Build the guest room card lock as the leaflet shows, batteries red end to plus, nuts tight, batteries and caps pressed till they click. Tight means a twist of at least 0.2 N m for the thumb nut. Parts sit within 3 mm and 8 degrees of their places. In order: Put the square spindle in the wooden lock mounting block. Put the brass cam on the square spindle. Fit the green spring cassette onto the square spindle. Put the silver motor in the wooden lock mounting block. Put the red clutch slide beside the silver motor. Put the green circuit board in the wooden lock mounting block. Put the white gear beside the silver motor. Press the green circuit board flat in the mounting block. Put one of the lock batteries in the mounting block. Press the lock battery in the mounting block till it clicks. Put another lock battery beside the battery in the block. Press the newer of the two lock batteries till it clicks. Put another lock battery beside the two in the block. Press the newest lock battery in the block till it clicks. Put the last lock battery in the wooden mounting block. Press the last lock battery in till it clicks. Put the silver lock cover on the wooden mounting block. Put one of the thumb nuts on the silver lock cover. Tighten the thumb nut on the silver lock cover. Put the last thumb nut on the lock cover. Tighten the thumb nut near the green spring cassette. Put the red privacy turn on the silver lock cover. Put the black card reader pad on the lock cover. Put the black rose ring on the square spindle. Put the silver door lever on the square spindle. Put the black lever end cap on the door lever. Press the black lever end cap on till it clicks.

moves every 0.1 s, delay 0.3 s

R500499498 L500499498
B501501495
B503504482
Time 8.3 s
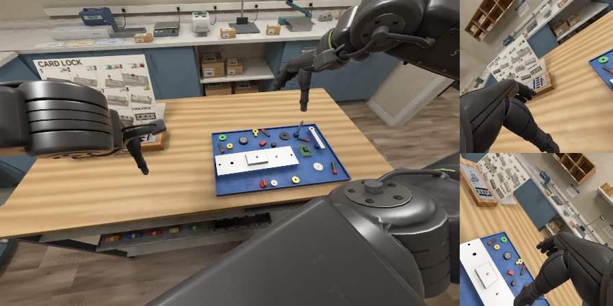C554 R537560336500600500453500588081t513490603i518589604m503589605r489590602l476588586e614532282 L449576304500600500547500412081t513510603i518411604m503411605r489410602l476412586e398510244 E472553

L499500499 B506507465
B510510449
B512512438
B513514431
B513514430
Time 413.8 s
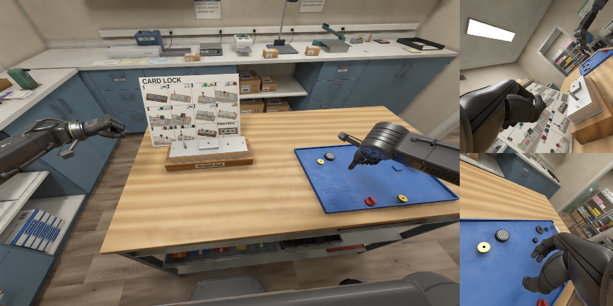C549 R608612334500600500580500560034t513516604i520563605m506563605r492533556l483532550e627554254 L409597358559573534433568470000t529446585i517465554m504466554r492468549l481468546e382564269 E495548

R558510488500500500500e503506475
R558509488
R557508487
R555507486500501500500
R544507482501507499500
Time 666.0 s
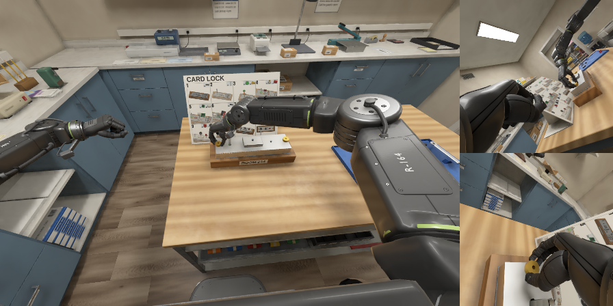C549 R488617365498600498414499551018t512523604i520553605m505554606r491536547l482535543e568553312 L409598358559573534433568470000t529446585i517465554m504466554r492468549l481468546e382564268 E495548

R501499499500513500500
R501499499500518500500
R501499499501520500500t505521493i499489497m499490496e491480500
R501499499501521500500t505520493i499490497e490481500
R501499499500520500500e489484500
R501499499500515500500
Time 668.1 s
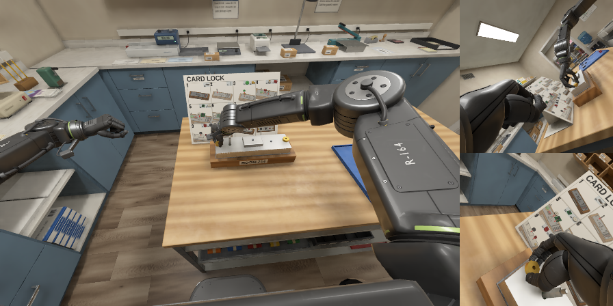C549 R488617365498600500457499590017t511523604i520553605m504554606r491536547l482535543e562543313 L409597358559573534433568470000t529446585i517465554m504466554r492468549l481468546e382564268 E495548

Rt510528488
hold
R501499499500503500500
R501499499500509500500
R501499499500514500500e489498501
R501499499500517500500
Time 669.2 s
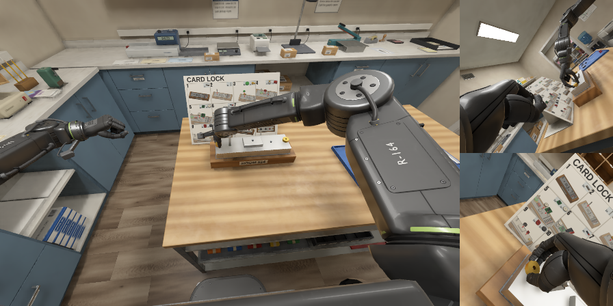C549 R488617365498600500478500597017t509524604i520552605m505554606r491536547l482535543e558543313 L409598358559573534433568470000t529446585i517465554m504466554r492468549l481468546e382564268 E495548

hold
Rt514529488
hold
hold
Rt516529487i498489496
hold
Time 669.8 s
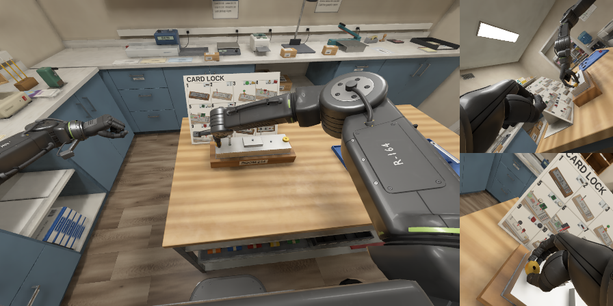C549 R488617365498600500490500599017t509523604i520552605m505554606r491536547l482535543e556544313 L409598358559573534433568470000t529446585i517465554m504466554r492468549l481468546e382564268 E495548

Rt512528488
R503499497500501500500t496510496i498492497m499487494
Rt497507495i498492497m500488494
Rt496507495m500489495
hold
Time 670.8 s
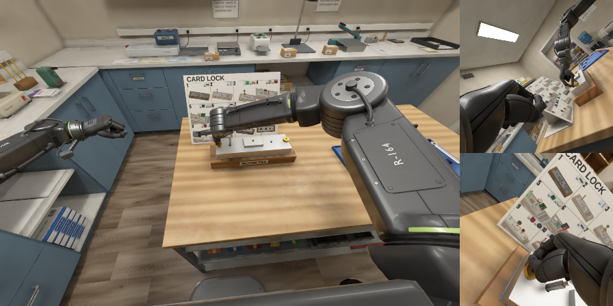C549 R488617365498600500491499600000t524547595i518549604m506550604r491536547l482535543e556543313 L409598357559573534433568470000t529446585i517465554m504466554r492468549l481468546e382564267 E495548

hold
Rt499478507m503506499
Rt498478506i500506499m503507500
Rt498478505i500505499m501508501
Rt498477504i500506499m500507501
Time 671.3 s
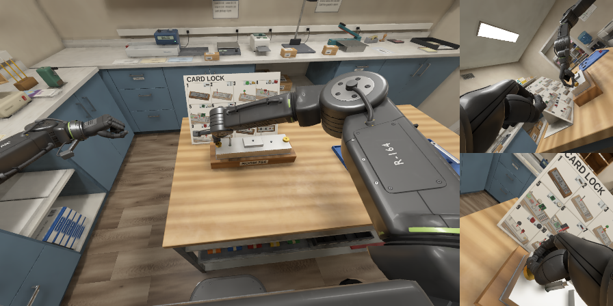C549 R488616365498600501491499600001t525541596i518554604m506554603r491536547l482535543e556543313 L409598357559573534433568470000t529446585i517465554m504466554r492468549l481468546e382564267 E495548

Rt500481503i500507500
Rt502482503
Rt502480505
Rt502480505
Rt503480505
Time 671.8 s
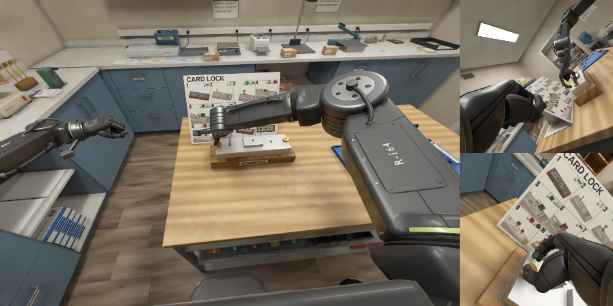C549 R488616366498600501491499600021t524529598i518561603m507563604r491536547l482535543e556543313 L409598358559573534433568470000t529446585i517465554m504466554r492468549l481468546e382564268 E495548

Rt499482503i500500501m499500501
Rt496495503m498500501
Rt496503502i499499501m497500501
R502499499500497500500t488507501i501500502m499500501r500498509l501498507
R502499499500491500500t490504500i502500501
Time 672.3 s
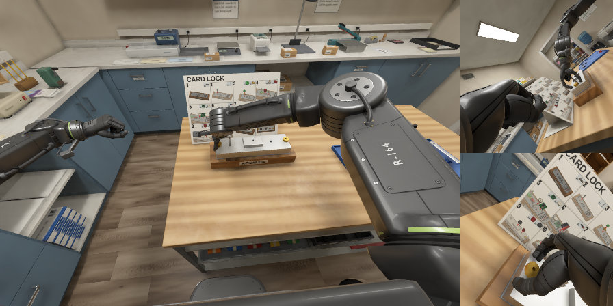C549 R488617365498600500491500600045t526507603i518564603m507564604r491536547l482535543e556544313 L409598358559573534433568470000t529446585i517465554m504466554r492468549l481468546e382564268 E495548

R502499499500486500500t492504500m501500500
R502499498500483500500t497501500r500500502l500500502
R502499498500482500500t500507499i500497500m500497499
R502499498500482500500t500502500i499500500m500501500
R502500498500481500500t500504500i500498500m500499500
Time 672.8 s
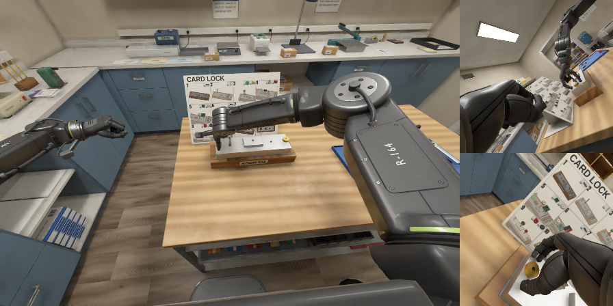C549 R488617365499600500481500598041t513511605i520564605m505564605r492534556l483533550e558544313 L409598358559573534433568470000t529446585i517465554m504466554r492468549l481468546e382564268 E495548

R502500498500481501500t500501500i500501500m500502500e509501499
R501500498500481501500m500501500
R501499498500482501500
R501499498500485500500t500499500i500501500
hold
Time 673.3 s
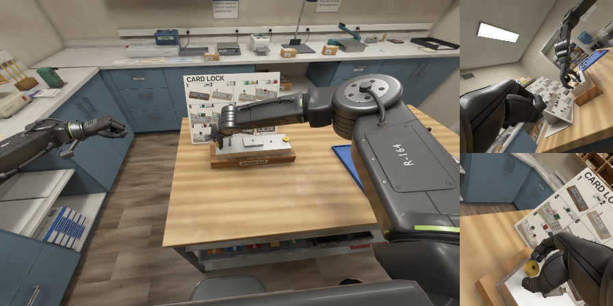C549 R489617365499600499456500590036t513515605i520563605m505564605r492534556l482533550e562544313 L409598358559573534433568470000t529446585i517465554m504466554r492468549l481468546e382564268 E495548

hold
hold
hold
hold
Rt500505500i500495500m500495500
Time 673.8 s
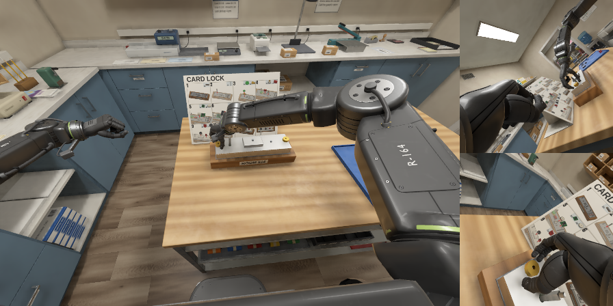C549 R488617364499600499442500582037t513514604i520564605m505564605r492534556l482533550e564544312 L409598358559573534433568470000t529446585i517465554m504466554r492468549l481468546e382564268 E495548

hold
Rt500505500m500495500
Rt500504500i500495500m500495500
Rt500504500m500495500
Rt500504500i500495500m500495500
Rt499500500i500495500m500495500
Ri500495500m500500499
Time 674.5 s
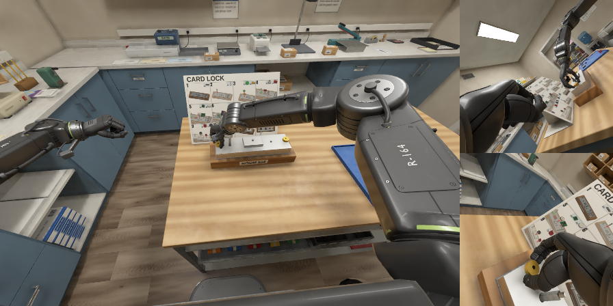C549 R489617365499600499443500582026t513520605i520558605m505558605r492534556l482533550e565544312 L409598358559573534433568470000t529446585i517465554m504466554r492468549l481468546e382564268 E495548

Rt500508498i499498499m500497498
Rt502520494i499494497m500492496r500500498l500500498
Rt503529489i498489496m499487495
Rt503529488i498487495m499486494r500500497
Ri498486495l500500498
Rr500500498
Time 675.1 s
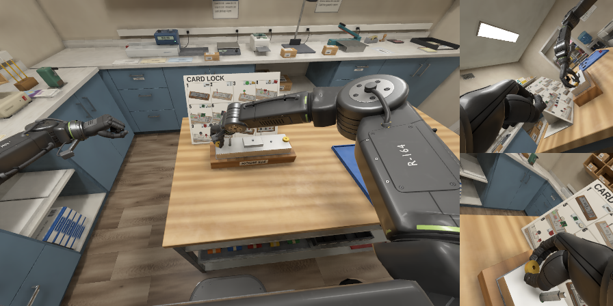C549 R489617364499600499443500582019t513523604i520554605m506555605r492534555l482533549e565544312 L409598358559573534433568470000t529446585i517465554m504466554r492468549l481468546e382564268 E495548

Rr500500498l501500498
R502499500500505500500r500500498l501501498
R502499500500511500500
R502499500501516500500r500500498l500500498
R502499500501518500500
R502499500501519500500
R503500500500519500500r500501498l500501499e489498501
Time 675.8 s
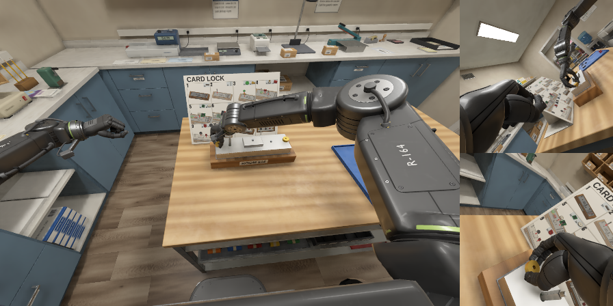C549 R489617365499600499446500584018t513524604i520553605m505554605r492534551l483534545e564544313 L409597358559573534433568470000t529446585i517465554m504466554r492468549l481468546e382564268 E495548

R503500500500519500500
R503499500500518500500
R503499500500513500500
Rt508527488r500501499l500501499
hold
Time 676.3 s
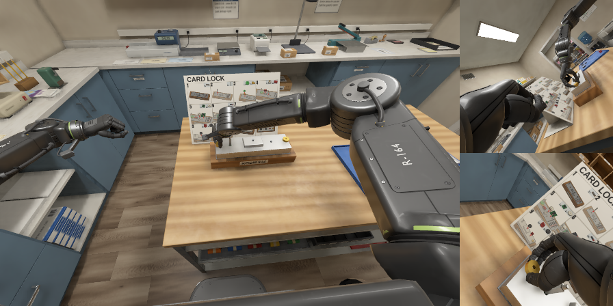C549 R489617365498600500469500595017t510524604i521553605m505554605r492535548l482534544e561544313 L409598358559573534433568470000t529446585i517465554m504466554r492468549l481468546e382564268 E495548

Rt510528488
hold
R503499500500501500500
hold
R503500500500503500500
R503500500500507500500t511528488
R503500500500510500500
R503500500500512500500
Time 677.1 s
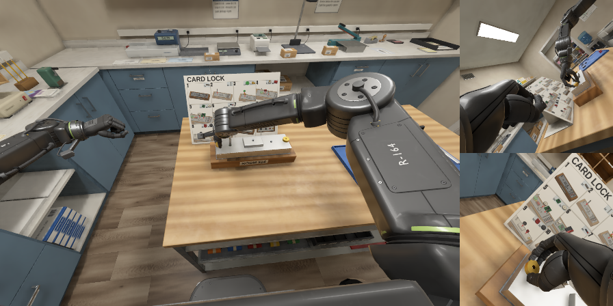C549 R489617365498600500480500598017t509524604i521553605m505554605r492536547l482535542e560544313 L409598358559573534433568470000t529446585i517465554m504466554r492468549l481468546e382564268 E495548

R502500500500511500500
hold
Rt513528488i496486495
hold
hold
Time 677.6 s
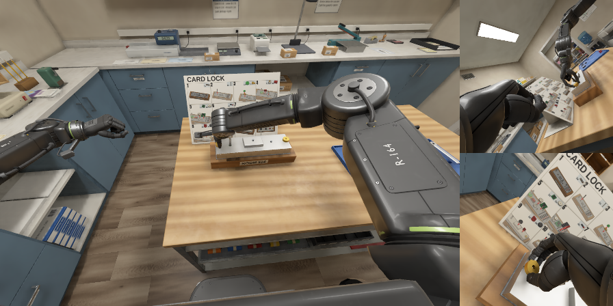C549 R489617365498600500491500600017t509524604i521553605m505554605r492536547l482535542e558544314 L409598358559573534433568470000t529446585i517465554m504466554r492468549l481468546e382564268 E495548

Rt507515496i498492498m500493498
R501499499t498500500i501499500m500501501
Rt498499500i501500500m500503501
Rt498499499i501500499m500504500
Rt500499499i500501499m500504500
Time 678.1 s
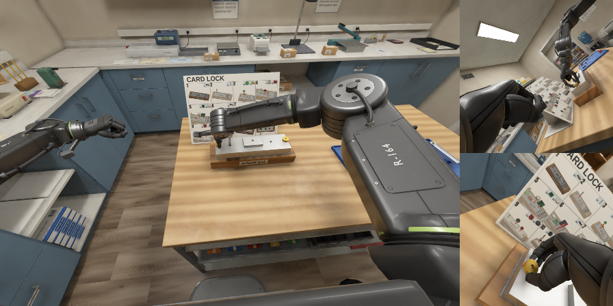C549 R489617365498600500494500600017t511523604i520554605m505552604r492536547l482535542e557544314 L409598358559573534433568470000t529446585i517465554m504466554r492468549l481468546e382564268 E495548

Rt500498500i500502500m500504500
Rt502493500i500508500m500507500r500500502l500499503
Rt503494500i499507500m500506500r500499503
Rt503496500i499505500r500498506l500498505
Rl500500503
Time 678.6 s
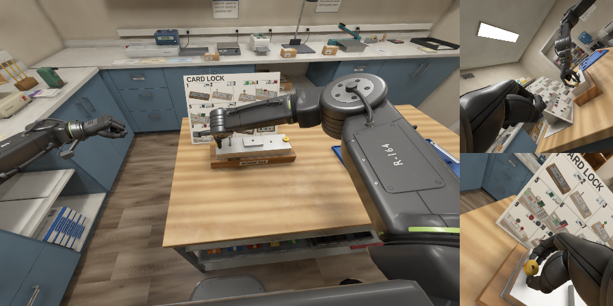C549 R489617365498600500494500600023t509520603i521555605m505556605r492536547l482535542e557544313 L409598358559573534433568470000t529446585i517465554m504466554r492468549l481468546e382564268 E495548

Rt501501501r500500503l500500502
Ri500501500r500500503l500499503
hold
hold
R501493499
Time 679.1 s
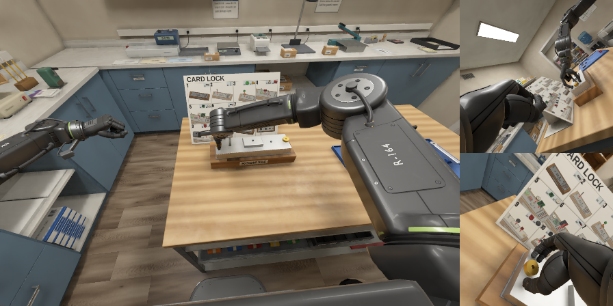C549 R489617365498600500494500600035t512515604i520563605m505563605r492534553l482534548e557544313 L409598358559573534433568470000t529446585i517465554m504466554r492468549l481468546e382564268 E495548

R501485499
R500479499
R501475498e500485498
R502468494
R506462490
R524470486500502499500
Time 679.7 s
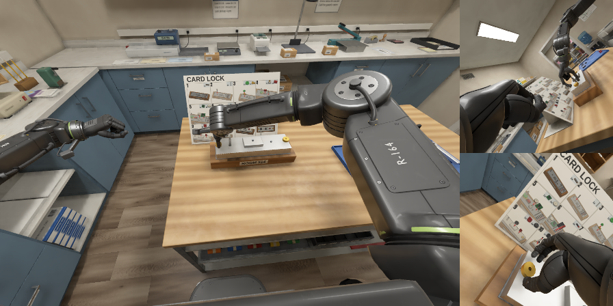C549 R489615365498600500494500600035t512516605i520563605m505563605r492534555l482533550e557543313 L409598358559573534433568470000t529446585i517465554m504466554r492468549l481468546e382564268 E495548

R545483483500503499500e540484490
R562493484500504499500e552489486
R570496486499504499500e557492482
R573498486499505499500e559495478
R574498485499505499500e559498474
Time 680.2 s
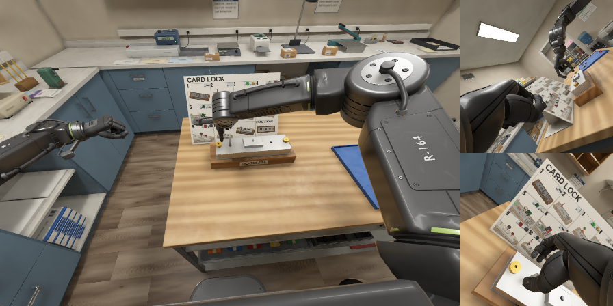C549 R495603361499600501496499600035t512516605i520563605m505563605r492534555l482533550e565535311 L409598358560573534433568470000t529446585i517465554m504466554r492468549l481468546e383564268 E495548

R574499484499505499500e559500470
R573500484499505499500e557504467
R570503485499507499500e551507467
R566505486499509499500
R564507485499510499500e545520466
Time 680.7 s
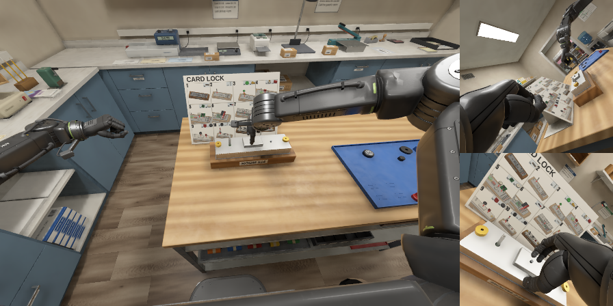C549 R522601356499600501502499600035t512516605i520563605m505563605r492534555l482533550e588532301 L409598358559573534433568470000t529446585i517465554m504466554r492468549l481468546e382564268 E495548

R564507484499510500500
R564507485500511500500
R563508486500511500500
R562508485500511499500
R562507484500511499500
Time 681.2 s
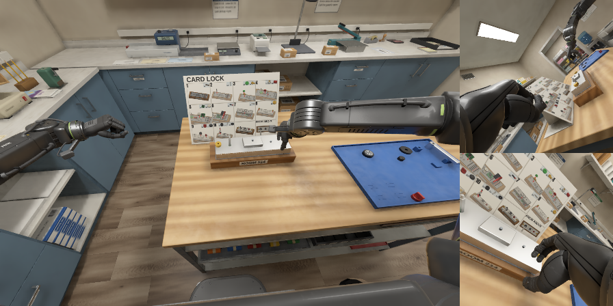C549 R549603350500600500513500599035t512516605i520563605m505563605r492534555l482533550e608538287 L409598358559573534433568470000t529446585i517465554m504466554r492468549l481468546e382564268 E495548

R562507483500511499500
R562507483500511499500
R562507483500510500500
R562507483500510500500
R562507483500510500500
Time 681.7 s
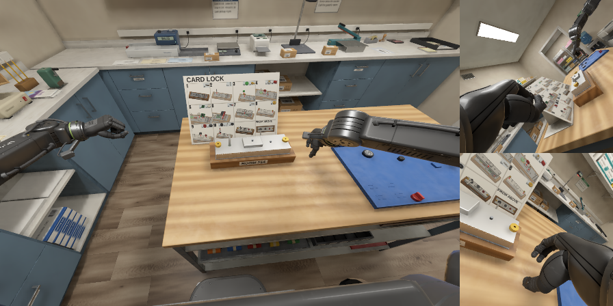C549 R572606345500600500526500596035t512516605i520563605m505563605r492534555l482533550e622547269 L409598358559573534433568470000t529446585i517465554m504466554r492468549l481468546e382564268 E495548

R561508482499512499500
R559508480499514499500
R557508478500517499500
R557508478500519499500
R557508478500520500500
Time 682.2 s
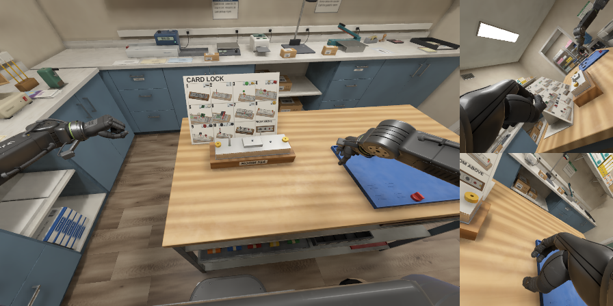C549 R599609338499600500542500591035t512516605i520563605m505563605r492534555l482533550e628556250 L409598358559573534433568470000t529446585i517465554m504466554r492468549l481468546e382564269 E495548

R558508479500521500500
R558508480500521499500
R557508480500521499500
R556509480500520499500
R556510479500520499500
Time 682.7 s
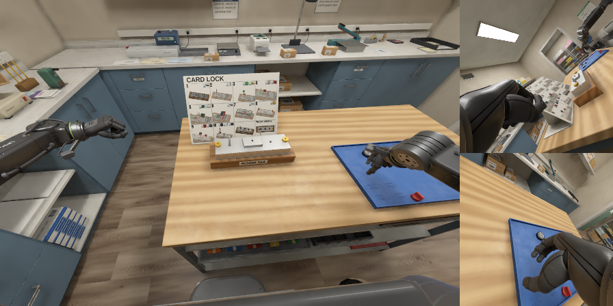C549 R623613330499600500563500577035t512516605i520563605m505563605r492534555l482533550e629561238 L409598358559573534433568470000t529446585i517465554m504466554r492468549l481468546e382564269 E495548

R557511480500521499500
R553509482500521499500
R547508486500522499500e500501506
R541506488500522499500
R538505489500522499500
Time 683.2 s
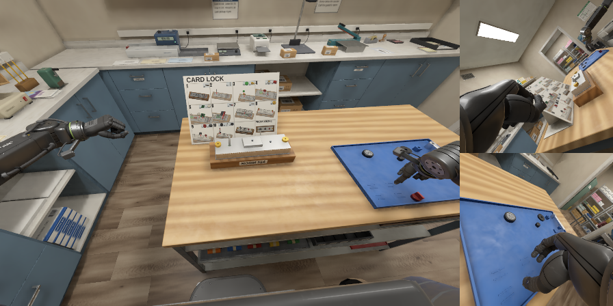C549 R644616323500600500581500559035t512516605i520563605m505563605r492534555l482533550e628562233 L409598358559573534433568470000t529446585i517465554m504466554r492468549l481468546e382564269 E495548

R537505489500522499500
R536506490500521499500
R526509493500516500500
R514513496
R504515499
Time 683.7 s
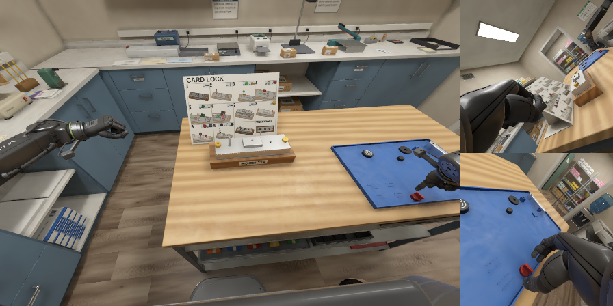C549 R664620316500600500596500528035t512516605i520563605m505563605r492534555l482533550e628562235 L409598358559573534433568470000t529446585i517465554m504466554r492468549l481468546e382564269 E495548

R500514500
R500510500
hold
hold
hold
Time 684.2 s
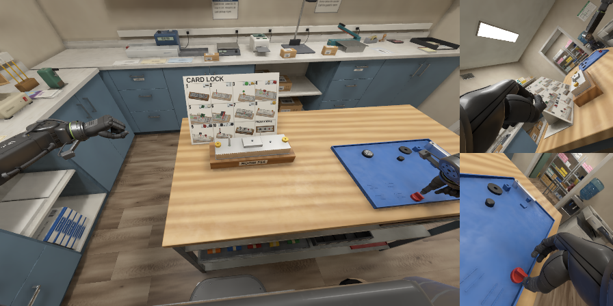C549 R670626315499600500599501515035t512516605i520563605m505563605r492534555l482533550e628561240 L409598358559573534433568470000t529446585i517465554m504466554r492468549l481468546e382564269 E495548

hold
hold
R499499499
R498499500
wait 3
R497506498t500503500i500498500m500498500
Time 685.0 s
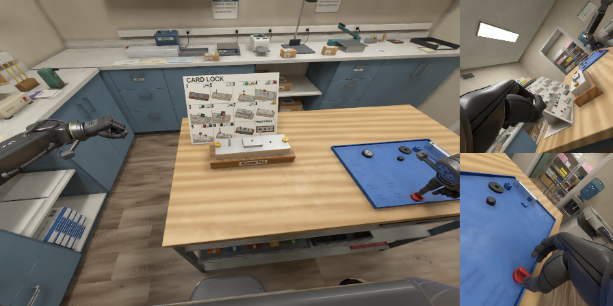C549 R670627315500600500599500515035t512516605i520563605m505563605r492534555l482533550e628560241 L409598358559573534433568470000t529446585i517465554m504466554r492468549l481468546e382564269 E495548

R496512498501499499500t500505500i500496500m500496500
R496514498i500496500m500496500
R498511498i500496500m500496500
R499508499t501504499i500499500m500499500
R500506499t500501500i500499500m500499500
Rt500503499m500499500
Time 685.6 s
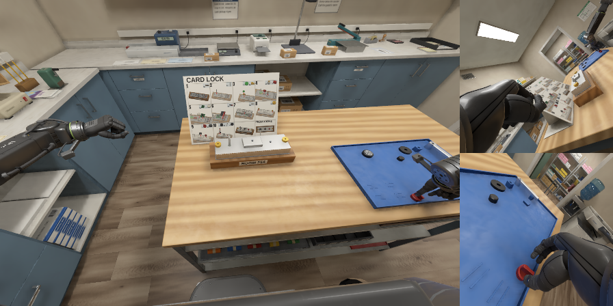C549 R669630315500600500599500515028t512520605i520560605m505560605r492534555l482533550e628560242 L409598358559573534433568470000t529446585i517465554m504466554r492468549l481468546e382564269 E495548

Rt501507498i499497499m500496499r500500498l501500498
Rt500499500i500499500m500500501r499500500l501500500
Rm500501501r500500501
Rr500500501l500500501
hold
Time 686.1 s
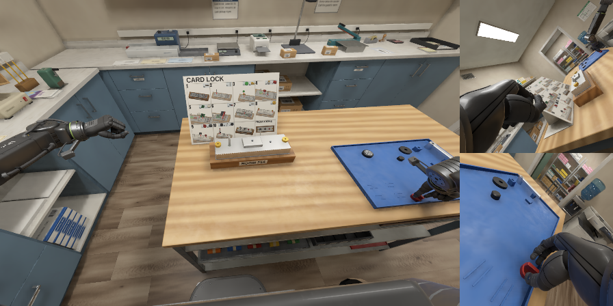C549 R669633315501600501599499516022t513523604i520558605m505557605r492534555l482533550e628560243 L409598358559573534433568470000t529446585i517465554m504466554r492468549l481468546e382564269 E495548

Rt500504500i500496500m500494499
hold
Rt500504500i500496500m500495500
Rt500503500i500496500m500496500
Rt500503500i500496500m500496500
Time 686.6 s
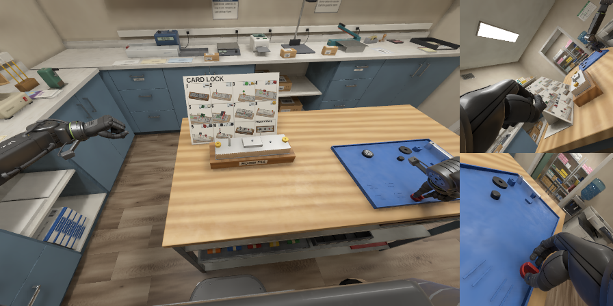C549 R669633315500600501599499516019t513523604i520556605m505555605r492534555l482533550e628560243 L409598358559573534433568470000t529446585i517465554m504466554r492468549l481468546e382564269 E495548

Rt500503500i500496500m500495500
Rt500504500i500496500m500495500
Ri500496500m500495500
Rt500504500i500496500m500495500
Rt500499500m500500499
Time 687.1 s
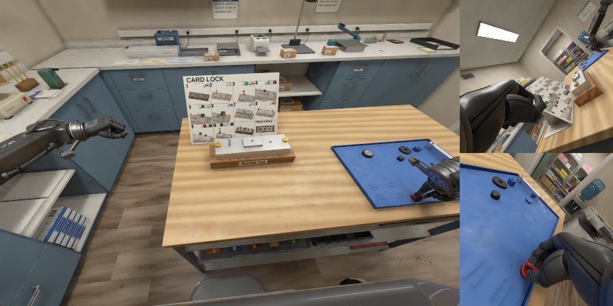C549 R669633315500600501599499516008t513528604i520550605m505548605r492534555l482533550e628560243 L409598358559573534433568470000t529446585i517465554m504466554r492468549l481468546e382564269 E495548

R499500499t500505498i499498499m500498498
Rt501511496i499497498m500496497r500500498l500500498
Rt501515495i499496498m500493497
Ri499495498r500500497l501500498
Rt501512496l501500498
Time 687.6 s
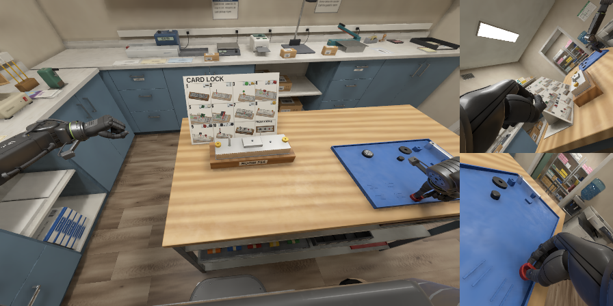C549 R669633315500600501599499516005t513529605i520546605m505546605r492534555l482533550e628560243 L409598358559573534433568470000t529446585i517465554m504466554r492468549l481468546e382564269 E495548

Rr500500498
R500499499r500500498l500500498
R499496499
R499493498r500500498l500500498
R499491498
R499490498r500500498l500501498
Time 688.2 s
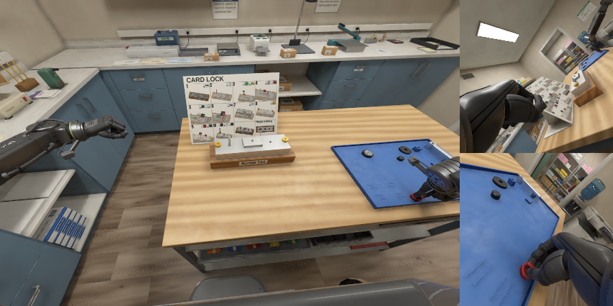C549 R669633315501600500599499516003t513531604i520547605m506545605r492534551l483533546e628560243 L409598358559573534433568470000t529446585i517465554m504466554r492468549l481468546e382564269 E495548

R498488499
R496486501
R495483501r500501499l500501499
R493483501
R495487500
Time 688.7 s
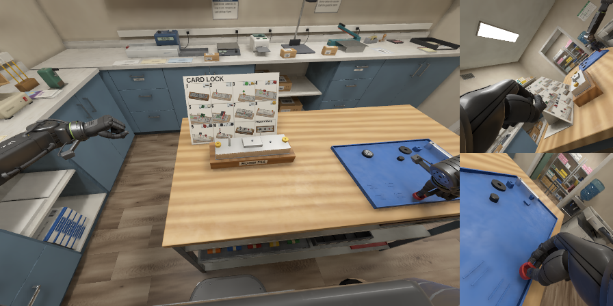C549 R669629315501600500599499516003t513531604i520547605m506545605r492534549l482534544e628560241 L409598358559573534433568470000t529446585i517465554m504466554r492468549l481468546e382564269 E495548

hold
Rr499501499l500501500
hold
R499499499
hold
